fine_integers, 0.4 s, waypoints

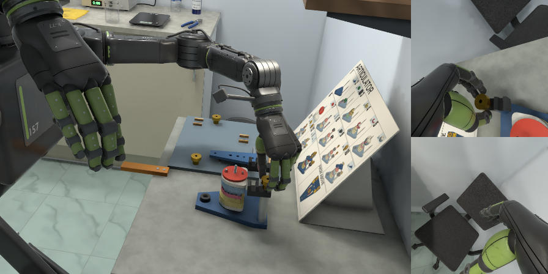R 356 -309 379, 0 0 -100, 86 -51 0, 96, tips 15 -12 123, 21 106 124, 4 106 125, -13 107 122, -28 104 102. L 581 43 122, 2 1 -100, -57 82 0, 28, tips 15 -25 125, 24 -68 125, 6 -69 126, -10 -43 57, -22 -41 52. Base. Camera 583 -726 645, -16 85 -49, 97 22 7
35617,-30908,37886,27249,15621,11,9600,1496,-1198,12308,2111,10566,12424,396,10619,12530,-1254,10669,12162,-2815,10436,10223,58087,4323,12202,-9239,29792,28,2817,1542,-2506,12456,2387,-6765,12502,574,-6881,12562,-1018,-4252,5664,-2169,-4102,5168,0,0,0

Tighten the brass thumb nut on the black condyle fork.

35662,-30952,37879,27244,15616,11,9600,1493,-1193,12310,2112,10562,12425,393,10616,12531,-1256,10666,12164,-2816,10434,10224,58063,4282,12259,-19094,24790,-121,2967,1541,-2405,12458,2385,-6841,12501,572,-6888,12559,-1008,-4233,6349,-2047,-3884,5760,-9,5,1
